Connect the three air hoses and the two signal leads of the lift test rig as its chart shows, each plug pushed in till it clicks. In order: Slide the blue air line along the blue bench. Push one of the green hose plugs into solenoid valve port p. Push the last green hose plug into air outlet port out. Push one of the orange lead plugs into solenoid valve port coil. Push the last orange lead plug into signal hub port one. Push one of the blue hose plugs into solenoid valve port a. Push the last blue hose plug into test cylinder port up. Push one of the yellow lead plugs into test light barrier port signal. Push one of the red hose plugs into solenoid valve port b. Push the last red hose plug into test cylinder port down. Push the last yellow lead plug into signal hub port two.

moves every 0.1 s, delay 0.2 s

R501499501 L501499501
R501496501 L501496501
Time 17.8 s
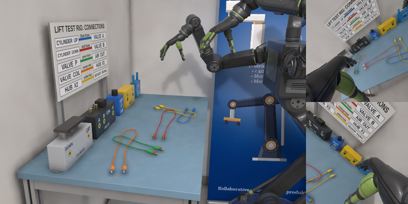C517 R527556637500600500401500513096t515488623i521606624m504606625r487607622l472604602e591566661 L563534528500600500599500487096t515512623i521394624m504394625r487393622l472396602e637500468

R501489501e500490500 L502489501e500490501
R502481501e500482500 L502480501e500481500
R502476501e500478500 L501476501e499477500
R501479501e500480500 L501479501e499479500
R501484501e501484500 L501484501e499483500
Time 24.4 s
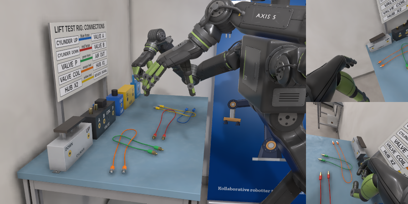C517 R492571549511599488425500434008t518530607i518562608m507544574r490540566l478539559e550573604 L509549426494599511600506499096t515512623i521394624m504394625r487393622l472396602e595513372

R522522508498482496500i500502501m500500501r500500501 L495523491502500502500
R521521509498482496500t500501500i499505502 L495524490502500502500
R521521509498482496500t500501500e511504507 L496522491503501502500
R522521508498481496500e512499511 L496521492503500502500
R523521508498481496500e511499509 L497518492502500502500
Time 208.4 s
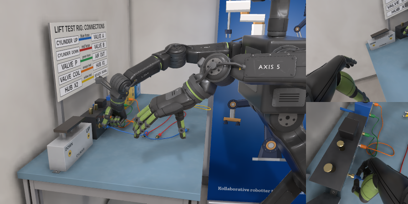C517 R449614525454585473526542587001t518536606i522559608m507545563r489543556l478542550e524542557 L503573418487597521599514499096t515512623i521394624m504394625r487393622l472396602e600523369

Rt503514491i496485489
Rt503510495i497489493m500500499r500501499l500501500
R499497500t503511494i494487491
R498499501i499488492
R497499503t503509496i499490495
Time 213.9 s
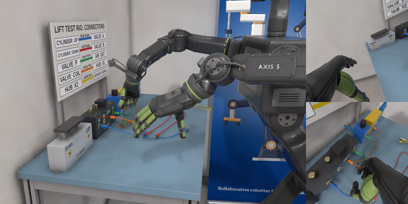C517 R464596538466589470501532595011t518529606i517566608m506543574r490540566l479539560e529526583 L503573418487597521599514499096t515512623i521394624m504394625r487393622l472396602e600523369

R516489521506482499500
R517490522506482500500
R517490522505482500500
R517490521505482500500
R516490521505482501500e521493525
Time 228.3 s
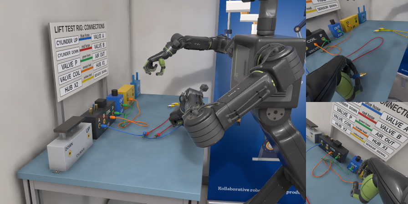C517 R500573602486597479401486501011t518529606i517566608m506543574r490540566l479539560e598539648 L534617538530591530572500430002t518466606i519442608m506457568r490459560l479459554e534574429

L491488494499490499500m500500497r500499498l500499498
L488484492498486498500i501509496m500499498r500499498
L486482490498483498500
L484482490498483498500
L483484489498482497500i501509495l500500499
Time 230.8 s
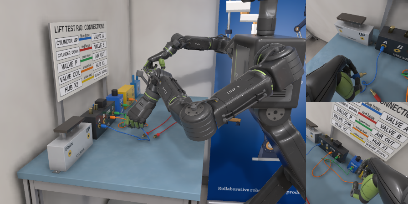C517 R500573602486597479401486501011t518529606i517566608m506543574r490540566l479539560e598539648 L481605510495588547573471562002t517466606i518443607m507455562r490457556l478458551e530571433

L478503486503482498500
L478505487503482498500
L480508487503482498500
L480509487503482499500
L479510488503483499500
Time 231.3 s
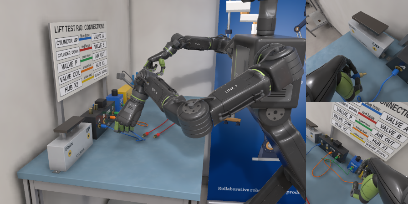C517 R500573602486597479401486501011t518529606i517566608m506543574r490540566l479539560e598539648 L467607502482586547544464582002t517466606i518443607m507455562r490457556l478458551e528571438

L477510491503484499500
L473509496503485499500
L474507500502488500500t502488494i502511494
L477504502501491500500t502486493i503513493
L485502502t502484491i503514491
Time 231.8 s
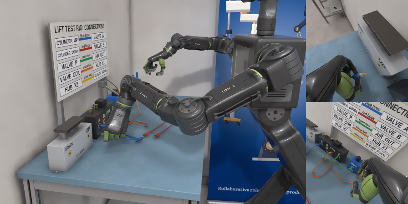C517 R500573602486597479401486501011t518529606i517566608m506543574r490540566l479539560e598539648 L455612498471585545519459589002t517466606i518443607m507455562r490457556l478458551e527571445

L495500501500498501500t502482490i503516490
Lt503482489i504517489
Lt502486492i503513492m500499500
L501499498t501491495i501509495m500499499r500500499
L499499499500500499500t501491496i502508496
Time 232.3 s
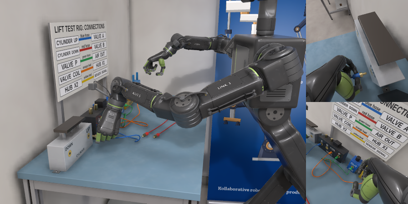C517 R500573602486597479401486501011t518529606i517566608m506543574r490540566l479539560e598539648 L448614499467584543511458590001t518465606i519443607m507455562r490457556l478458551e525569452

L497499501500499498500
L495498502500499498500m500500501
L495499501500499498500
L495499500
L495499499
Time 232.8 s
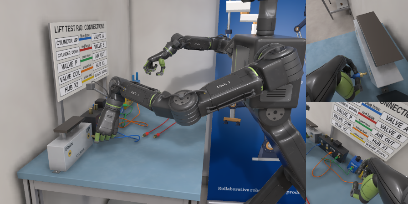C517 R500573602486597479401486501011t518529606i517566608m506543574r490540566l479539560e598539648 L446614500469585543509458590002t518466606i520443608m507454562r490457555l478458551e524568455

L496498499
L496498500
hold
hold
L498499500t502488494i501511494
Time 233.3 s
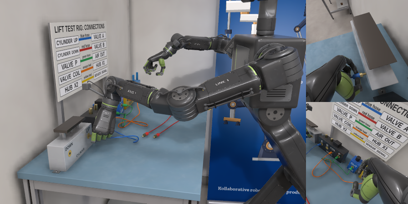C517 R500573602486597479401486501011t518529606i517566608m506543574r490540566l479539560e598539648 L443614500470585543508458590002t518466606i520443608m506454563r490457555l478458551e523566459

L495499500t502486492i502513492
L494499501t503484491i503515491
L494499501t504482490i504516490
L493499500t504481488i504518488
L492499500t504481489
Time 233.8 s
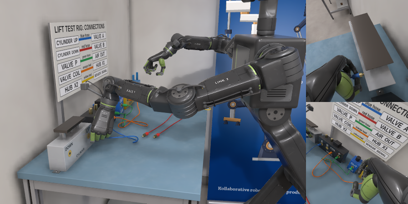C517 R500573602486597479401486501011t518529606i517566608m506543574r490540566l479539560e598539648 L442614501470585542508458590001t517465605i518443607m506454563r490457555l478458551e522564462

L492499501
L493498501
L494498500
hold
L497498499
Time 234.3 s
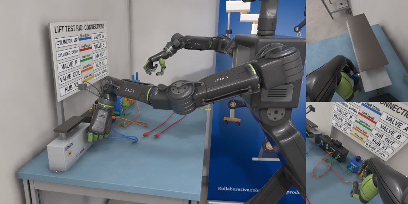C517 R501573602486597479401486501011t518529606i517566608m506543574r490540566l479539560e598538648 L440614501470585542508458590001t514465605i519443607m506454563r490457555l478458551e522563464

L500498499
L502498498
L504498498
Le499498496
hold
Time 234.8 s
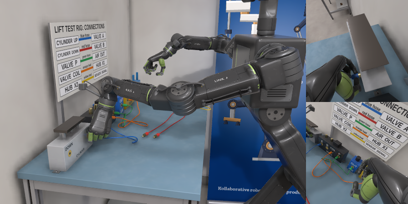C517 R500573602486597479401486502011t518529606i517566608m506543574r490540566l479539560e598538648 L440614501469585542508458590001t515465605i519443607m506454563r490457555l478458551e522564462

Lt506485492i503514492
Lt505489495i502510495m500500499r500499499l500499499
Lt503493497i501506497
Lt501498499i501503499r500500499l501500500
R501499499 Lt499501500i500500499m500500501r500501501l500501501
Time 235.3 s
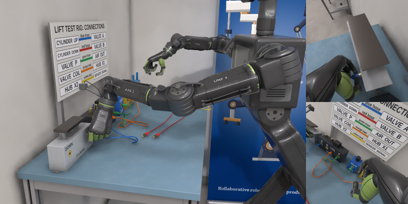C517 R500573602486597479401486502011t518529606i517566608m506543574r490540566l479539560e598539648 L440614501469585543509458590001t517465606i519443607m506454563r490457555l478458550e522563462

Lt499503501i500498499m500500501
Lt499505501i499496499
Lt500507500i498493500m500501505r500502503l500500501
Lt501505500m500501506r500502506l501502505
Lt501501499m500500506r500501505l502503505
Lt501499500i500499500m500500506r500500503l501501504
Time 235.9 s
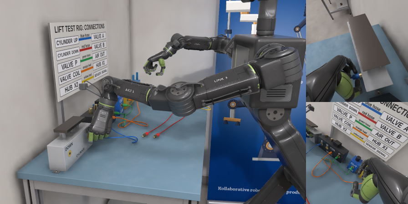C517 R500573602486597479401486501011t518529606i517566608m506543574r490540566l479539560e598539648 L440614501469585542508458590009t516471607i518438607m506455564r490458556l477458551e522563461

Lm500501505r500500502
L502498499m500501504r500500502l500500502
L504491496r500500502
L507484491r500500502
L512478487499500500500r500500502l501500502
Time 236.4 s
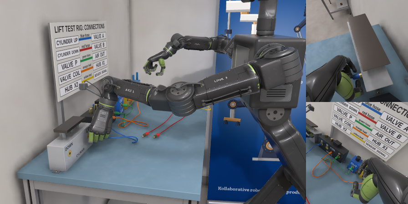C517 R500573602486597479401486501011t518529606i517566608m506543574r490540566l479539560e598539648 L441614501469585542508458590012t517472606i517434608m506456573r490459562l478460556e522563461

L516475485r500500502
L516476486498500500500
L514482489r500501501l500500501
L509490494
hold
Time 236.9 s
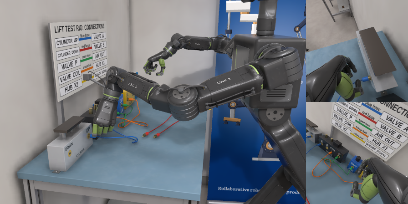C517 R500573602486597479401486501011t518529606i517566608m506543574r490540566l479539560e598539648 L447602494469586540509460591011t517472606i517434608m507456574r490459565l479461559e523563449

hold
hold
R504501502500503500500 L504497495499503500500
R507503505499507500500t500503499i501497499l500500499 L508494490497507500500
R511506508498512499500t499500500i500499500l500499500 L514492483496511499500
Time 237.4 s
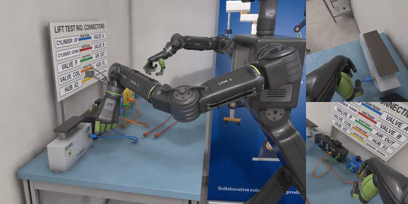C517 R500573602486597479401486502011t518529606i517566608m506543574r490540566l479539560e598539648 L448601493469586540508460591011t517472606i517434608m507456574r490460566l479461560e523563448

R512509510498515499500t500503499i501497499l500500499 L517490478495514499500e506497471
R512511512498516499500t500499501i500500501l500500501 L519488475494516500500e509495465
R510511513498517499500 L520487475494517501500
R508511514498518499500t500499501 L520488475494518501500
R508512514498518500500 L520489475494518500500
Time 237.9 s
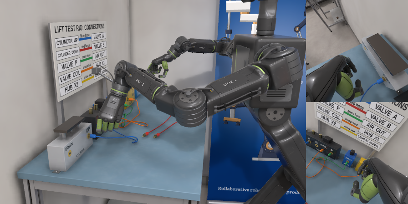C517 R505578608482596479404488527009t518530606i518564608m506543574r490540566l479539559e605543648 L456596483479590538531469590011t517472606i517434608m507456574r490460566l479461560e527562431

R508512513498518500500 L520489474494517501500
R507512513498517500500 L520489474494517502500
R508512513498517500500 L520488474494517502500
R510512513497518500500 L520487475494517502500
R512511513497518500500 L520488475495517503500
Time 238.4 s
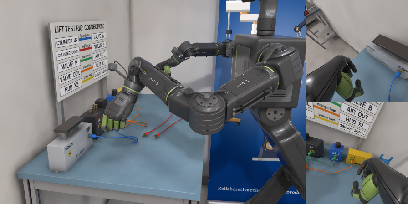C517 R509585616476595482418490557009t518530606i518564608m506543574r490540566l479539560e609545647 L467591469488594533559480578011t517472606i517434608m507456574r490460566l479461560e536559413

R514511513498518500500 L520489474495517503500
R516511513498517501500 L520489474495517503500
R518512513498517501500 L520488474495517504500e532487470
R521512513498518501500e511500498 L520488474496518505500e536485470
R524512513498518501500e513499498 L521488474496518505500e539484473
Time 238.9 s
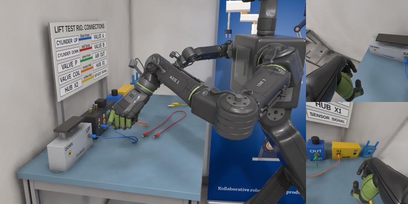C517 R515592624470594486441493581009t518530606i518564608m506543574r490540566l479539560e614547646 L477585456492596526582491557011t517472606i517434608m507456574r490460566l479461560e551554397

R527511514498518501500 L521488474496517504500
R528510514498518501500 L521488475497517505500
R529512513498517501500e518499495 L521488475497517505500
R529513513498517501500e517497495 L521488475497517506500
R527513513499517502500e512494496 L520488476498516506500
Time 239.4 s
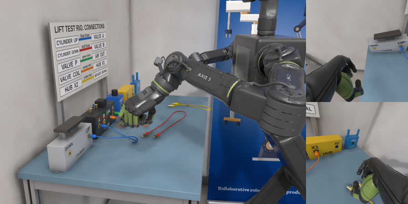C517 R527598631464593492468496595009t518530606i518564608m506543574r490540566l479539560e621548644 L487579443491597522595502531011t517472606i517434608m507456574r490460566l479461560e568547386

R523514512499517502500e506491499 L519489477498516505500
R517516510499516501500e496490503 L514491482499513504500
R510517508499516501500e485492506 L509494487499509503500
R503520505499515501500e474492509 L504497493
R498520504499513502500e467491509 L500499498
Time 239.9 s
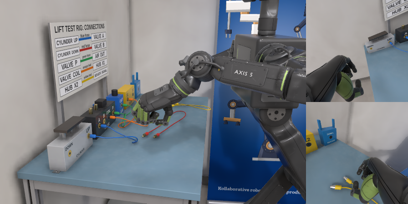C517 R541607638460592503502498600009t518530606i518564608m506543574r490540566l479539560e624543644 L497573430487597521599513501011t517472606i517434608m507456574r490460566l479461560e594535380

R495518503499511501500e467492508
R495515502499509501500e470496505
R497508501
hold
hold
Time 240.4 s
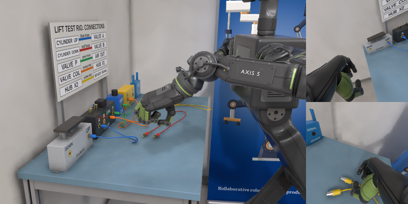C517 R539616640459591509522500598009t518530606i518564608m506543574r490540566l479539560e610540647 L498573429487597521599514499011t517472606i517434608m507456574r490460566l479461560e594535380

hold
hold
R500499499500501500500
L500500501
R500500500 L500501501
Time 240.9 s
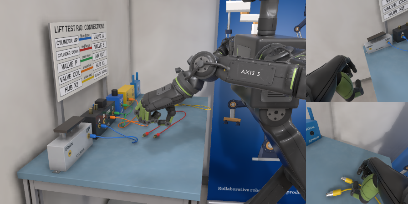C517 R539616640459591510523500597009t518530606i518564608m506543574r490540566l479539560e609540647 L498573429487597521599514499011t517472606i517434608m507456574r490460566l479461560e594535380

hold
hold
hold
R495504501500499500500 L500499500
R489510503500498500500
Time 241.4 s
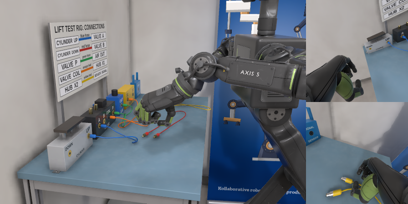C517 R539616640459591510524500597009t518530606i518564608m506543574r490540566l479539560e609540648 L498573430487597521599514499011t517472606i517434608m507456574r490460566l479461560e594535380

R487514503500498500500
R489515502500498500500
R493515502
R497513501
R499507500
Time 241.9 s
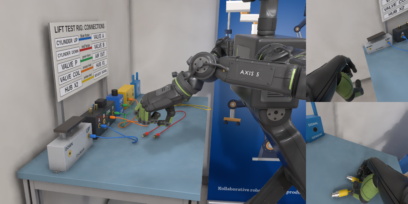C517 R534624641459591509520500598009t518530606i518564608m506543574r490540566l479539560e600540648 L498573430487597521599514499011t517472606i517434608m507456574r490460566l479461560e594535380

R501504499
Ri499500500
hold
Rt500504501i500496500
Ri500496501
hold
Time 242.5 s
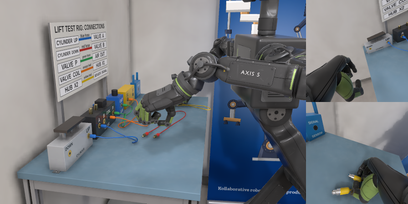C517 R534625641458590509520500598008t518530605i518564607m506543574r490540566l479539560e599540648 L498573430487597521599514499011t517472606i517434608m507456574r490460566l479461560e594535380

Ri500496501
Rt499502500i501496500
Rt499500500i501495500
R500503501t499501499i500498499l500500499
R500498501t499504498i500496498m500500498r500500498l500500497
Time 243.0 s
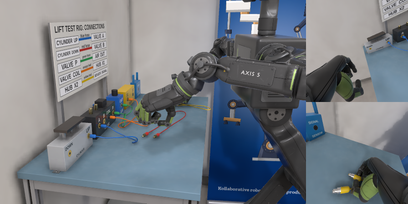C517 R534625641458590509520500598003t519533606i519559608m506543574r490540566l479539560e599540648 L498573429487597521599514499011t517472606i517434608m507456574r490460566l479461560e594535380

R500492500t499506498i500495498m500500497r500500497l501500497
R500487500t500505498i501496498m500500497
R501484500t500503499i500498499m500500497r500500497l501501497
R501484500t500502499m500500497r500500497
R500485500m500500497
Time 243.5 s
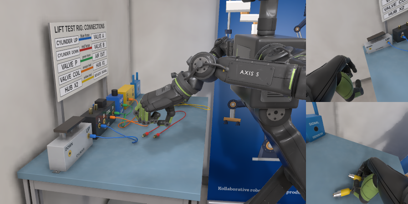C517 R534622641459591509520500598002t518534606i518558607m506544571r490540563l479539557e602540648 L498573430487597521599514499011t517472606i517434608m507456574r490460566l479461560e594535380

R500491500r499501498l500500499
hold
hold
hold
hold
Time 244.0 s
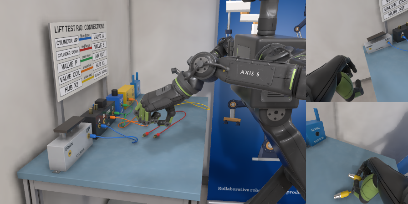C517 R534617641459591509520500598002t518534606i518559607m506544568r490541560l479540554e605540648 L498573430487597521599514499011t517472606i517434608m507456574r490460566l479461560e594535380

hold
R500500499
hold
hold
R500499500
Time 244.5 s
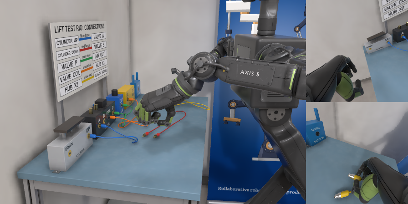C517 R533617641459591509520500598002t518534606i518559607m506544568r490541560l479540554e604540648 L498573430487597521599514499011t517472606i517434608m507456574r490460566l479461560e594535380

hold
Rt500504498i501495498r500500501
Rt501508497i502492497m500501499r500501499
R498496503499500500500t501509496i502491496m500501498r500501498l500501498
R494490507497500500500t501510496m500500497
R488483514495501501500i501491495m500500497r500501497
R481478521493501501500l500501498
R475477529491501501500m500501498r500501498
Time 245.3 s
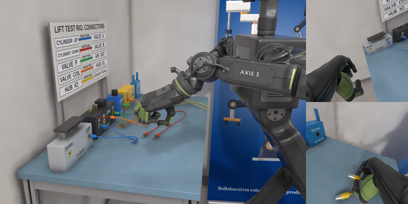C517 R532614643459591506521503598001t518535606i519558608m506544565r490542558l478541553e607540648 L498573430487597521599514499011t517472606i517434608m507456574r490460566l479461560e594535380

R471480533490501502500
R469486535490501502500t502512494i502489494
R467492536491501502500t502514493i502487493
R467499537491501502500t502516491i502486491
R468504537491501502500t503518490i502484490
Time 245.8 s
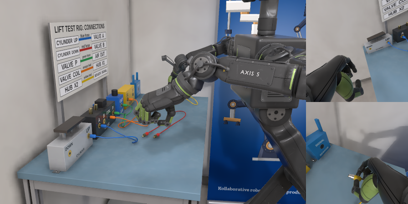C517 R519605657456590493522518596002t517535606i519557608m506545563r490543556l478542551e607540648 L498573430487597521599514499011t517472606i517434608m507456574r490460566l479461560e594535380

R469509536491501502500t503520487i500483488
R469515534491501502500t504520487i502482488
R470517529492501501500
R471514521495501501500
R473510513497501501500
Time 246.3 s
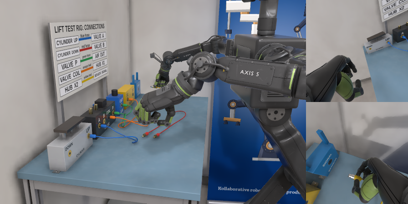C517 R499610678453585476523538590001t517535606i519557607m506545563r490543556l478542551e586538647 L498573430487597521599514499011t517472606i517434608m507456574r490460566l479461560e594535380

R477506507
R485503503
R494501500500500500500t503518489i503484489
Rt503514493i503487493m500500499r500501499l500500499
Rt502509495i501491495
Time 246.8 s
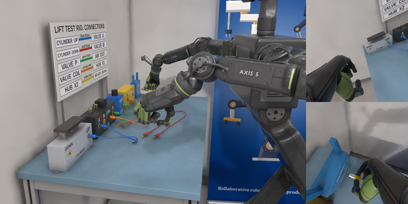C517 R487614683452583473523542588001t517535606i518557607m506545563r490543556l478542551e572541643 L497574430487597521599514499011t517472606i517434608m507456574r490460566l479461560e594535380

Ri501492496
hold
Rl501500501
R502498500
hold
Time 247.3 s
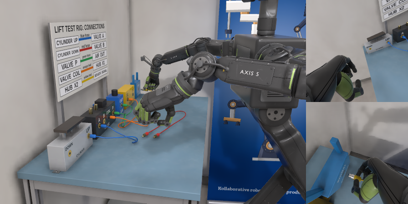C517 R487614683452583473523542588001t518535606i518557608m506545562r490544555l478542550e572541643 L498573430487597521599514499011t517472606i517434608m507456574r490460566l479461560e594535380

hold
hold
hold
R497498500500500499500
R494498501500499499500
R493499501500498499500
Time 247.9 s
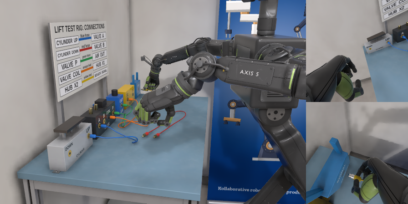C517 R487614683452583473523542588001t518535606i518557608m506545562r490544555l478542551e571541643 L498573430487597521599514499011t517472606i517434608m507456574r490460566l479461560e594535380

R494499501
R494498500
R496498501
R496498500
R496498500
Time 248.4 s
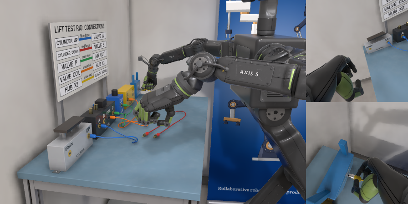C517 R484614684454584472522542588001t518535606i518557608m506545562r490544555l478542551e566542641 L498573430487597521599514499011t517472606i517434608m507456574r490460566l479461560e594535380

R497499500t502510495i502491495m500500501r500499500
Rt502512493i502489493
Rt503515492i503487492
Rt503517491i503485491
Rt503518490i503484490
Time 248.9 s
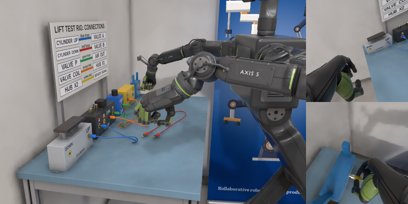C517 R483614684454584472522542588001t517535606i518557607m506545562r490543556l478542551e565542640 L498573430487597521599514499011t517472606i517434608m507456574r490460566l479461560e594535380

Rt503520488i504482488
hold
R499498499
Rt504520488
R497498500
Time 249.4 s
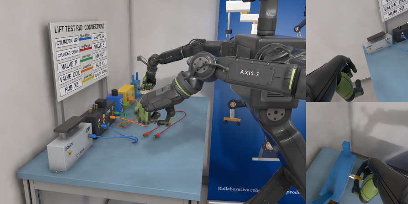C517 R483614684454584472522542588001t517535606i519557608m506545563r490543556l478542551e565542640 L498573430487597521599514499011t517472606i517434608m507456574r490460566l479461560e594535380

R495498500
R494498500
R492498501
R491499501
R491499500
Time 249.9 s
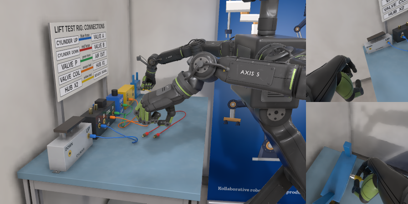C517 R482614684454584472522542588001t517535606i518557608m506545563r490543556l478542551e563543640 L498573430487597521599514499011t517472606i517434608m507456574r490460566l479461560e594535380

R493499500
hold
R496499500
R498499499
R500499499
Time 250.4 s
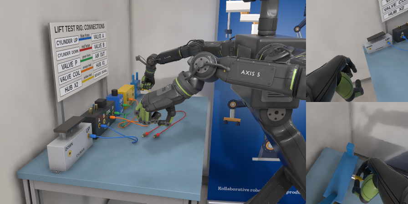C517 R481614685454584472522542588001t516535606i518557607m506545563r490543556l478542551e561543638 L498573430487597521599514499011t517472606i517434608m507456574r490460566l479461560e594535380

R502499499
hold
hold
Rt504518490i504484490
Rt504520488i504482488
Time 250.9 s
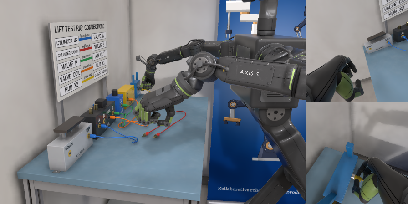C517 R481614685454584472522542588001t517535606i519557607m506545563r490543556l478542551e563543639 L498573430487597521599514499011t517472606i517434608m507456574r490460566l479461560e594535380

Rt504516491i503485491m500500499r499501500
R501499499t503511495i502490495r500501499l500500499
Rt501504498i501496498r500500499l500500499
Rt499499500i499501500m500500501r500499500l500500501
Rt499497500i499503500m500500501l500500501
Rt500495500i499505500
Rt500493501i499507500m500499505r500498503l500500502
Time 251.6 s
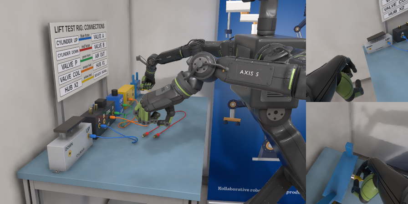C517 R481614685453584472522542588003t517534606i518559608m506545562r490543555l478542551e563543639 L498573430487597521599514499011t517472606i517434608m507456574r490460566l479461560e594535380

Rt500496500i499506500m500499506r500498506l501498505
Ri500503500m500500506r500499505l501498506
Rm500500506r500500503l501499504
Rt500501500m500500505r500500502
R501497500m500499504r500500502l500500502
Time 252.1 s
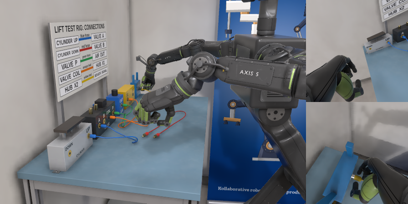C517 R481614684454584472522542588012t517528606i517566608m506544569r490541561l478540556e563543639 L498573430487597521599514499011t517472606i517434608m507456574r490460566l479461560e594535380

R505491502r500500502
R510484505m500500501r500500502
R516477506r500500502
R519474507501500500500r500500502l501499501
R520477506
